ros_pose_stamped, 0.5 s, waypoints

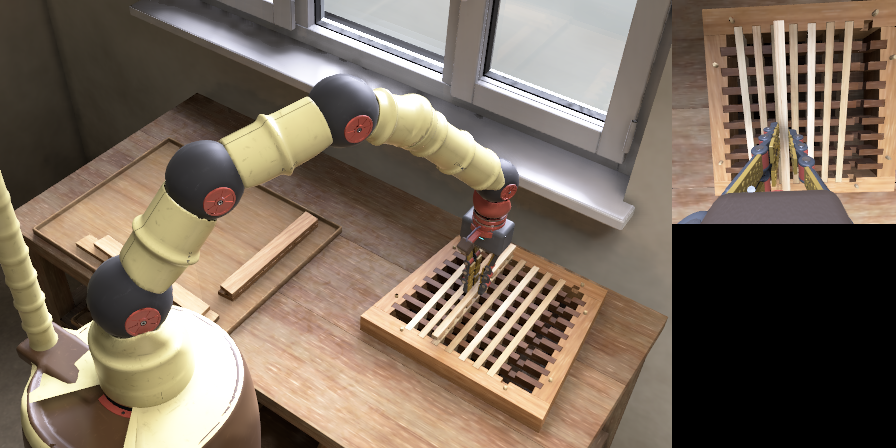R 652 -302 112, -1 1 -100, -2 -100 -1, 13. Base. Camera -485 -761 1388, 59 43 -68, 58 -81 0
pose: {position: {x: 0.6518, y: -0.3021, z: 0.1121}, orientation: {x: -1.000, y: 0.011, z: 0.003, w: 0.005}}
gripper: {position: 0.0132}
base: {forward: 0.0000, left: 0.0000, turn_left: 0.000}

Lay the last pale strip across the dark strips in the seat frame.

pose: {position: {x: 0.6670, y: -0.4341, z: 0.1152}, orientation: {x: -1.000, y: 0.011, z: 0.000, w: 0.001}}
gripper: {position: 0.0093}
base: {forward: 0.0000, left: -0.0001, turn_left: 0.000}
